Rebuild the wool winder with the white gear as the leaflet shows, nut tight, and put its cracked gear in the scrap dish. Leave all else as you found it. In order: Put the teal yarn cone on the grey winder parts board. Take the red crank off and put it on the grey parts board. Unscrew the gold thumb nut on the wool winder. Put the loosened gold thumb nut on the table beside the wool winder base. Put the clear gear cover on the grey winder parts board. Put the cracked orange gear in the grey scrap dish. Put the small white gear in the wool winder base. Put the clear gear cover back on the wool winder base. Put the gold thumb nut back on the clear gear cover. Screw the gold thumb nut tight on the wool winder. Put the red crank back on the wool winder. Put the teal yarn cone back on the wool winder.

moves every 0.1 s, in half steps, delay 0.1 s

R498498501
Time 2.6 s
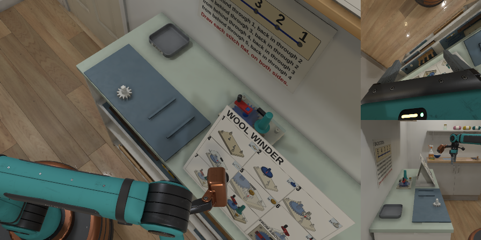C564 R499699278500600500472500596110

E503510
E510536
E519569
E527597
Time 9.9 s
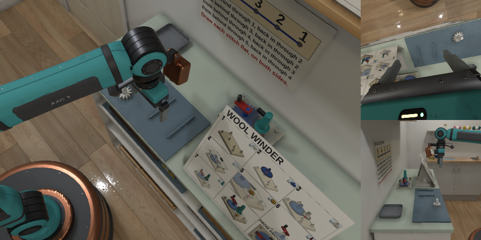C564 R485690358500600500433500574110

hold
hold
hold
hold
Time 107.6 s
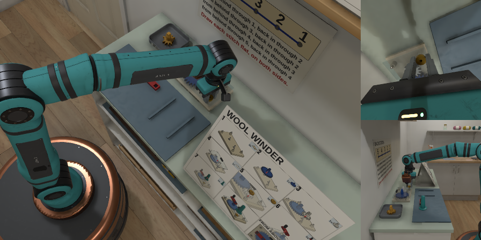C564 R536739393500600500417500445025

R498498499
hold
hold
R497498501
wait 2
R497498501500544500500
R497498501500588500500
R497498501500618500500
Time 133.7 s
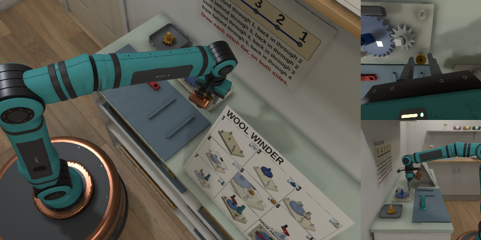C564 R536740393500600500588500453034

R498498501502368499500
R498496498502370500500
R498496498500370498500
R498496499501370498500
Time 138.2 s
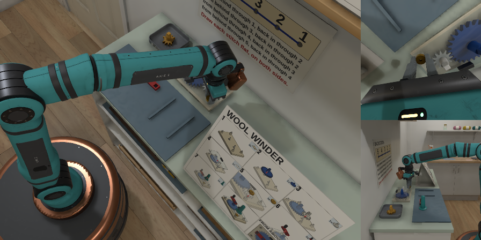C564 R536740393500600500478500598023

R498498498500630500500
R498498498500614500500
R497498499500592500500
R497498499500566500500
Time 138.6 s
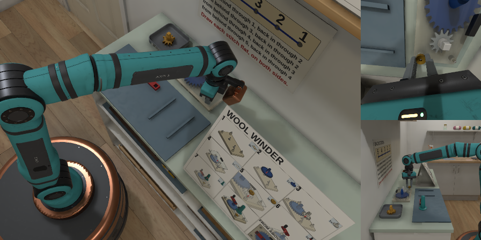C564 R536740393500600500555500584023

R497498500500550500500
R497498500500540500500
R497498500500536500500
R497498500500536500500
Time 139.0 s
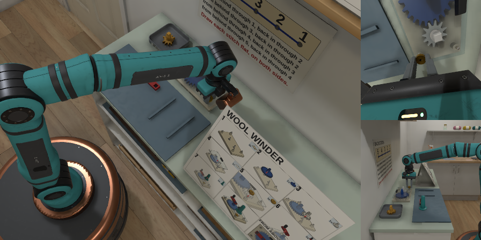C564 R536740393500600500582500557023

R497498501500536500500
R497498501500526500500
R498498499500514500500
hold
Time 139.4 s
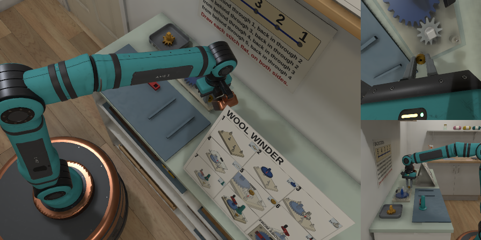C564 R536740393500600500591500541023

hold
R497498501500512500500
R497498501500522500500
R497498501500528500500
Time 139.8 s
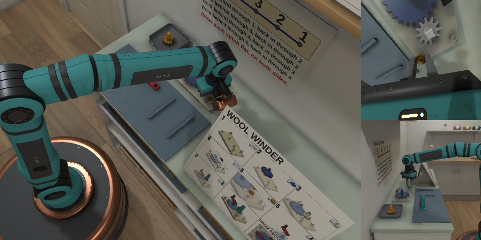C564 R536740393500600500593500536023

R498498499500528500500
R498498499500522500500
hold
hold
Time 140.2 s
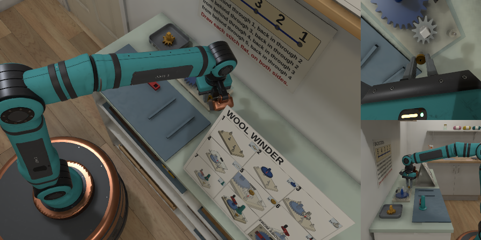C564 R536740393500600500597500526023

hold
R498498499500504500517
hold
hold
hold
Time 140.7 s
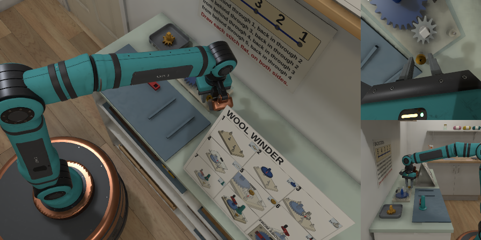C564 R536740393500600500597500525040

hold
hold
R498480500
R496462499500500500505
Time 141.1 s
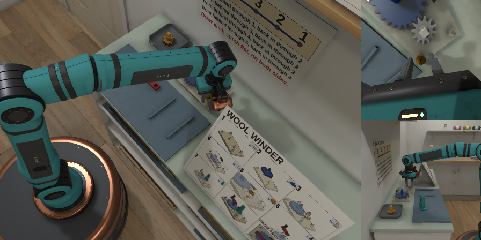C564 R536739393500600500597500524040

R487448503500496500500
R471448507500492500497
R437470520500482500500
R405492531500472500500
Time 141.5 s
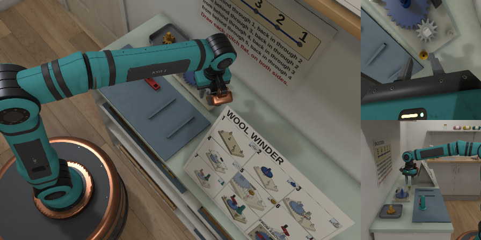C564 R531731395500600500596500528042

R382510538500464500500
R376514539500462500500
R375518539502464501500
R375520541502464501500
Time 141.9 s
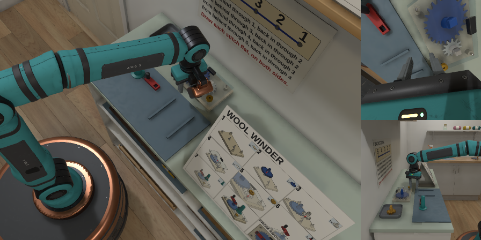C564 R509734402500600499587500549042

R376520540502464501500
R384520537500464500500
R411526527500474500500
R445530517502484501500
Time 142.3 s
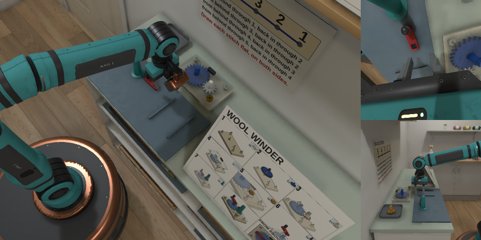C564 R491738408500600499576500565042

R476524508
hold
hold
R497498497
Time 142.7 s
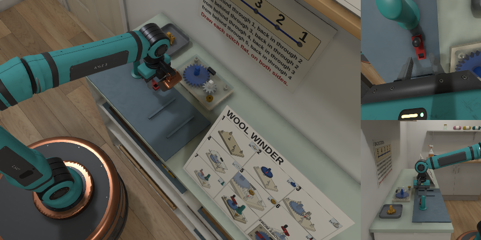C564 R486742410500600500573500569042

hold
R499500499
R500508500500498500500
R499518501
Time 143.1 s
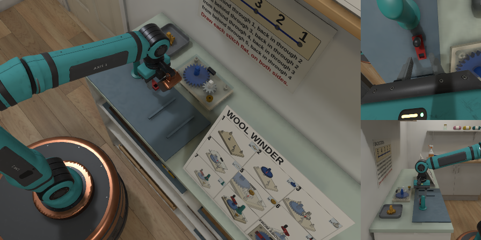C564 R486742410500600500573500569042

R499526501
R497526503
R499518501
R497508500
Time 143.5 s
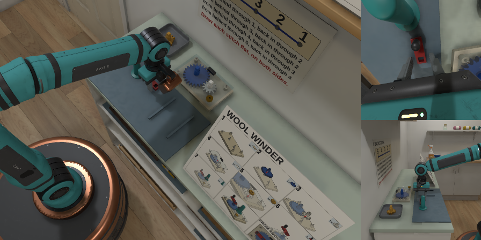C564 R486747411500600500572500569042

hold
R499498499500500500470
hold
hold
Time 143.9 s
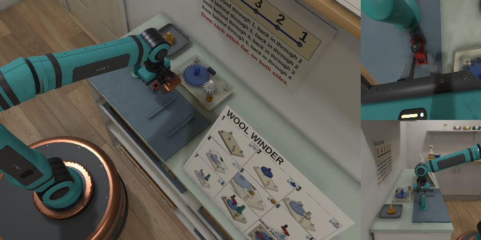C564 R486747411499600500572500569023

hold
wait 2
R499480499
R503460500
R523442505
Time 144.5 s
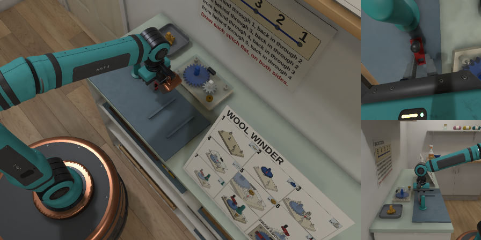C564 R486744411500600500572500569023

R547438515
R580440524500502500500
R603444532500504500500
R615446535500504500500
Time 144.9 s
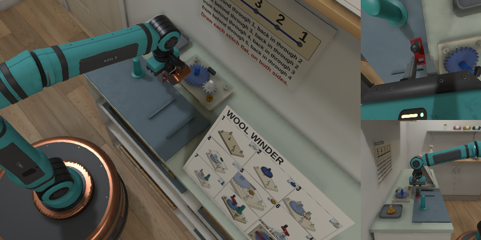C564 R496735414499600500573500569023

R619448537500504500500
R615458535501504499500
R606470532501504499500
R572492522
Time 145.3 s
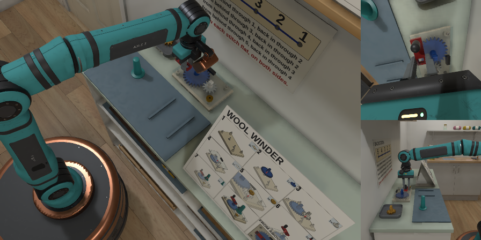C564 R520726421499600500575500567023

R535510512
R507516501
R499514499
hold
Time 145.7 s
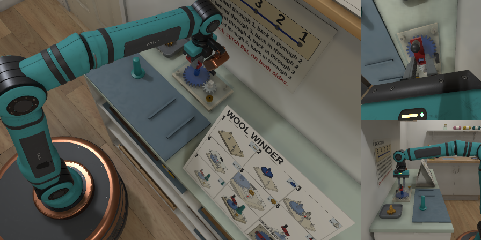C564 R524728423500600500575500566023

hold
hold
R499498499
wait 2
R500498497
R501500499
R501504499
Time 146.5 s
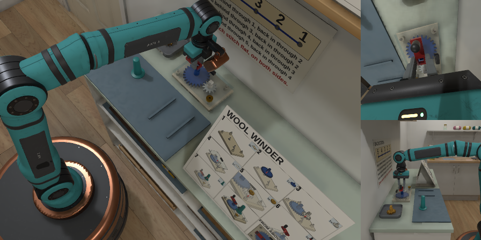C564 R524729423500600500575500566023

R500506497
R497508497
R497508497500502500500
R499508499
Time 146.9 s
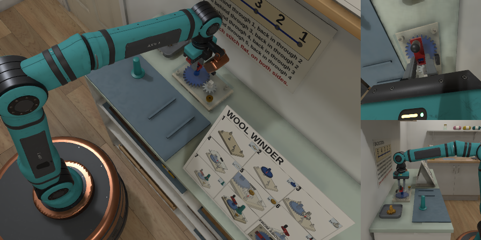C564 R524731423500600500575500566023

R498508499
R498508499
R498508499
R498506499
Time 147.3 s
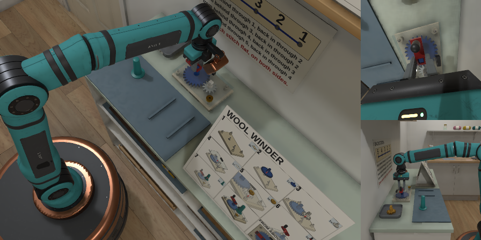C564 R524733423499600500576500566023

R498506499
R498504499
hold
hold
R498502499500500500519
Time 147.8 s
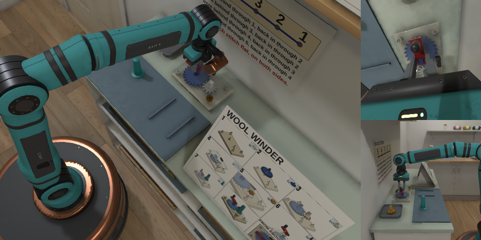C564 R524734423500600500575500566023

R498500499
hold
hold
hold
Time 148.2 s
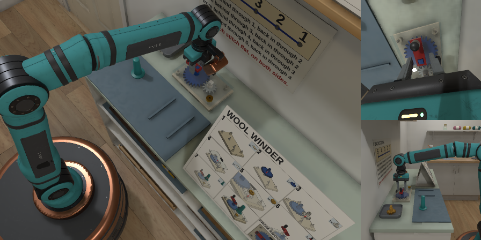C564 R524734423500600500575500566042

hold
R490470499500498500506
R476442500
R449416501
R421414502
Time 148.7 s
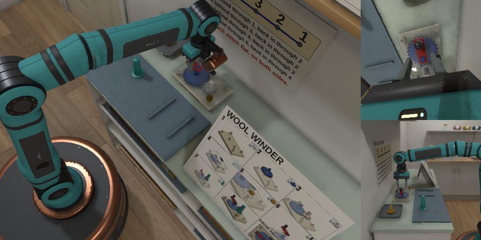C564 R521726423500600500575500566048

R388438503500498500500
R367470505
R354492505500496500500
R352498507
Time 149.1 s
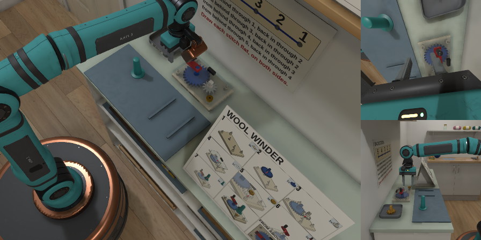C564 R499719424500600500574500567048

R349498506501496501500
R356500506
R385512503
R424524503499498501500
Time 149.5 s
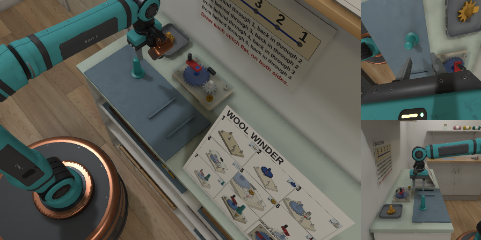C564 R473719426501600500573499568048

R460524501
hold
hold
hold
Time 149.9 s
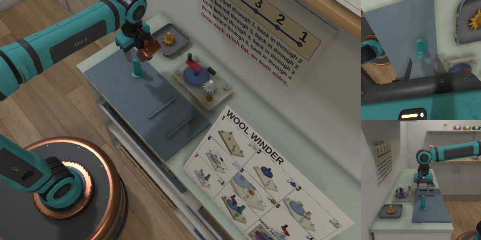C564 R469722426500600499573500569048

R499516499
R497534500
R497552500
R497556500
R497556500
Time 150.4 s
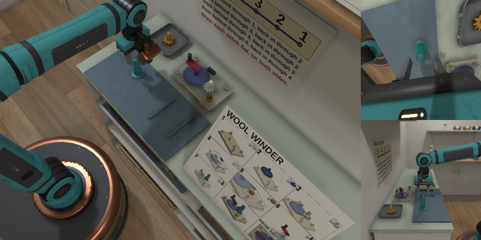C564 R468729426500600499573501569048

R497548500
R497530500
R499512499
hold
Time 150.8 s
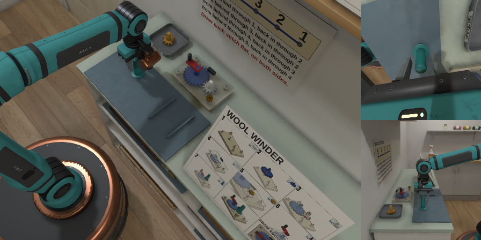C564 R468737427500600499573501569048

R498498496501500499468
hold
R499496499
hold
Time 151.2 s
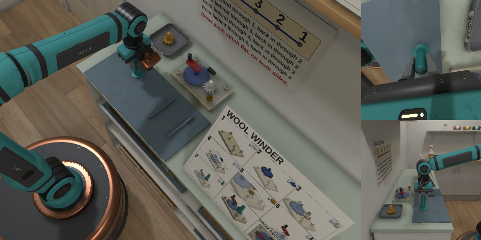C564 R468737426500600500573500569027

hold
hold
R500478497
R506458497
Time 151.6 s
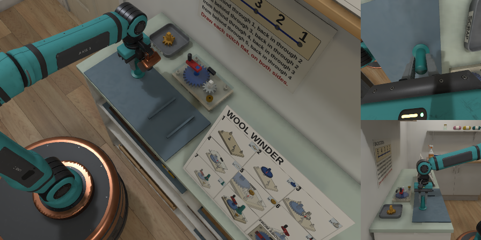C564 R468737426500600500573500569026

R528444491
R558444483
R593452475
R617458470
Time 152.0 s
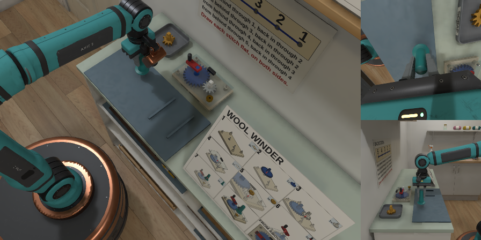C564 R475728425500600500572500569026

R629462466499502499500
R633460464
R633460464
R632464465
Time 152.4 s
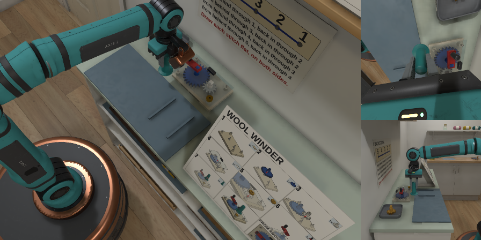C564 R498721419500600500573500568026

R632472464
R632480464499502499500
R632492464
R622502469
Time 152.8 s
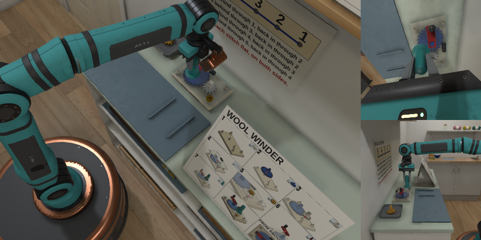C564 R525717412500600500574500568026

R585516478
R543524488
R510522495
R500514497
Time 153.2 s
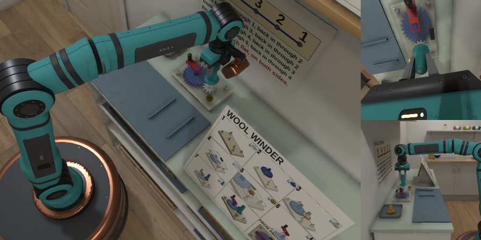C564 R537720409500600499574500568026

R499508499499500499500
hold
hold
hold
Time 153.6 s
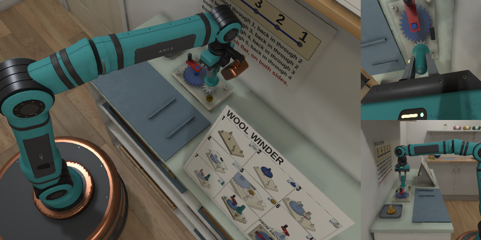C564 R537722409501600499574500568026

hold
R499498499501500501500
R499502499
R500504497
R497508497
R499508499
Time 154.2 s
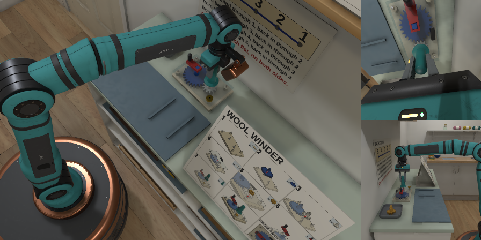C564 R537722409500600499574500568026

R499508499
R499508499
R499508499
R499508499
